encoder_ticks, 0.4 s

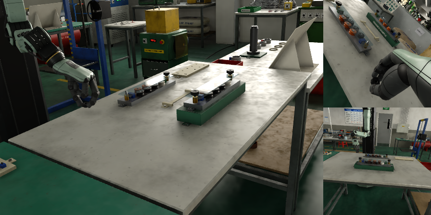R joints 17 -8 107 28 -73 -50, 483 -15 44, 0 0 -100, 86 51 0, 19, tips 20 36 148, 31 74 150, 8 75 150, -13 51 68. Torso joints 755. Base. Camera 1419 -637 435, -63 69 -37, 75 65 -6
2244,1953,3261,2367,1214,1479,19,20,36,148,31,74,150,8,75,150,-13,51,68,755,0,0,2048

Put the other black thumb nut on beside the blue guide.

2245,1953,3272,2365,1202,1483,4,21,50,144,30,68,148,8,67,147,-13,51,68,755,0,0,2048
